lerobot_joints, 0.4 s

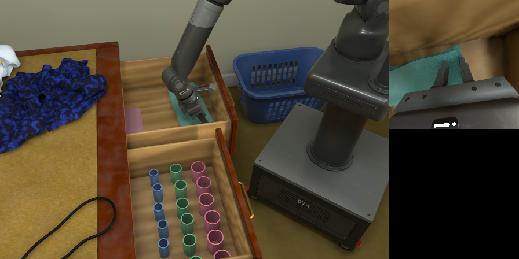R joints -36 69 14 85 -19 56 9, 421 371 35, -29 -34 -90, -76 65 0, 28. Camera -87 1171 977, 39 -57 -73, -83 -56 0
{"j1.pos": -36.1, "j2.pos": 68.8, "j3.pos": 14.0, "j4.pos": 84.9, "j5.pos": -18.9, "j6.pos": 55.6, "j7.pos": 9.5, "grip.pos": 25}

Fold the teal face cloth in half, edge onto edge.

{"j1.pos": -36.1, "j2.pos": 69.0, "j3.pos": 13.9, "j4.pos": 85.2, "j5.pos": -19.0, "j6.pos": 54.9, "j7.pos": 9.5, "grip.pos": 25}
